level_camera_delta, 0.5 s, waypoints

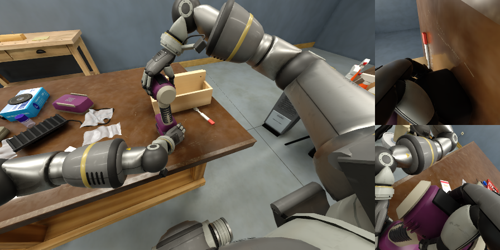R -81 218 341, 0 100 0, -87 -1 -49, 44, tips 13 10 104, 17 68 105, 3 66 106, -11 69 102, -23 82 89. L -68 420 323, -38 61 69, -87 2 -49, 75, tips 11 3 104, 16 -86 105, 2 -83 106, -12 -82 102, -24 -88 85. Camera 1328, 0 74 68, 100 0 0

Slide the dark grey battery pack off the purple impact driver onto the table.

R501465501500500499485t503540487i500475495m500487496r501494500l500498501 L500499498499500501486t503457495i501520504m502521497r502507501l500499499
